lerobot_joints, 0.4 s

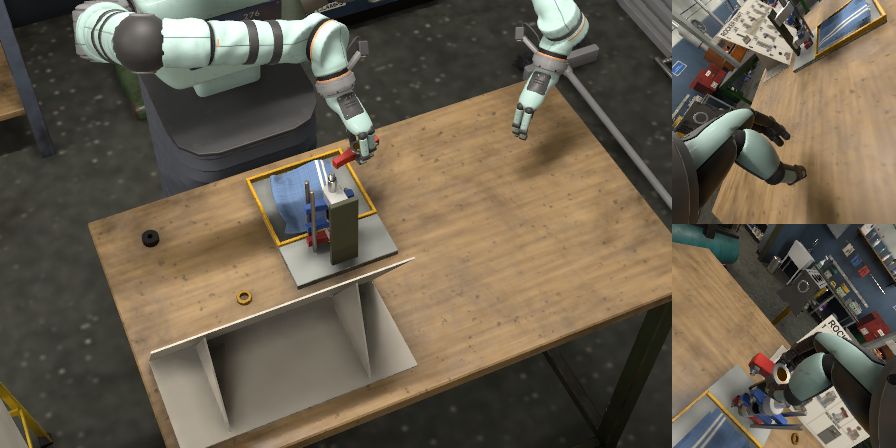R joints 133 30 -93 97 111 -84 117, 465 98 230, -1 2 -100, 100 9 -1, 22, tips 13 21 104, 18 56 105, 3 55 105. L joints 67 110 -76 98 158 -58 -51, 433 460 103, 0 0 -100, -64 77 0, 40, tips 13 -13 104, 18 -65 105, 3 -66 105. Torso joints 219. Base. Camera 1533 -394 1549, -56 24 -79, 40 92 -1
{"right_j1.pos": 133.1, "right_j2.pos": 29.9, "right_j3.pos": -92.9, "right_j4.pos": 96.7, "right_j5.pos": 111.2, "right_j6.pos": -84.0, "right_j7.pos": 117.2, "right_grip.pos": 28, "right_thumb_x.pos": 12.6, "right_thumb_y.pos": 20.8, "right_thumb_z.pos": 104.1, "right_index_x.pos": 17.7, "right_index_y.pos": 56.4, "right_index_z.pos": 105.5, "right_middle_x.pos": 3.2, "right_middle_y.pos": 55.1, "right_middle_z.pos": 104.7, "left_j1.pos": 67.1, "left_j2.pos": 110.2, "left_j3.pos": -76.3, "left_j4.pos": 98.4, "left_j5.pos": 157.8, "left_j6.pos": -57.7, "left_j7.pos": -50.7, "left_grip.pos": 50, "left_thumb_x.pos": 12.7, "left_thumb_y.pos": -12.6, "left_thumb_z.pos": 104.5, "left_index_x.pos": 18.1, "left_index_y.pos": -65.4, "left_index_z.pos": 105.3, "left_middle_x.pos": 3.3, "left_middle_y.pos": -65.8, "left_middle_z.pos": 105.3, "t1.pos": 219.2, "forward.pos": 0.0, "left.pos": 0.0, "turn_left.pos": 0.0}

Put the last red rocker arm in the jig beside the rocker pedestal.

{"right_j1.pos": 135.3, "right_j2.pos": 34.4, "right_j3.pos": -98.4, "right_j4.pos": 100.7, "right_j5.pos": 114.0, "right_j6.pos": -86.6, "right_j7.pos": 128.6, "right_grip.pos": 10, "right_thumb_x.pos": 13.7, "right_thumb_y.pos": 34.0, "right_thumb_z.pos": 100.8, "right_index_x.pos": 17.1, "right_index_y.pos": 45.6, "right_index_z.pos": 102.6, "right_middle_x.pos": 3.4, "right_middle_y.pos": 51.6, "right_middle_z.pos": 103.3, "left_j1.pos": 67.1, "left_j2.pos": 110.2, "left_j3.pos": -76.3, "left_j4.pos": 98.3, "left_j5.pos": 157.9, "left_j6.pos": -57.7, "left_j7.pos": -50.8, "left_grip.pos": 50, "left_thumb_x.pos": 12.7, "left_thumb_y.pos": -11.9, "left_thumb_z.pos": 104.5, "left_index_x.pos": 18.0, "left_index_y.pos": -65.3, "left_index_z.pos": 105.2, "left_middle_x.pos": 3.3, "left_middle_y.pos": -65.9, "left_middle_z.pos": 105.3, "t1.pos": 219.2, "forward.pos": 0.1, "left.pos": -0.2, "turn_left.pos": 0.0}
